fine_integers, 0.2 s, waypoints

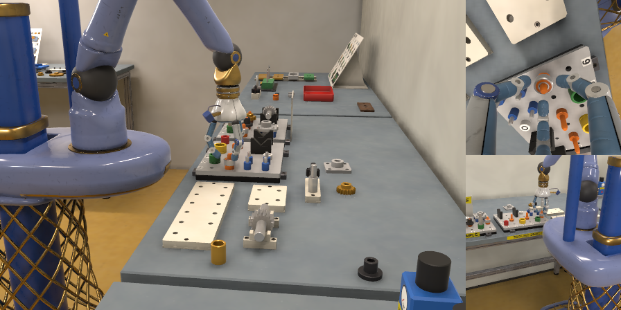R 388 65 56, 1 -2 -100, -58 82 -2, 42, tips 0 -29 146, 25 14 147, -26 14 147. Base. Camera 578 -1182 446, -14 94 -30, 99 14 -1
38850,6456,5636,-9463,29868,-291,4236,0,-2895,14646,2546,1440,14668,-2553,1449,14700,0,0,0

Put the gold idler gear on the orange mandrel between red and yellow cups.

38999,6425,7374,-9465,29882,-270,4326,0,-3049,14645,2581,1492,14661,-2649,1491,14702,4,10,0
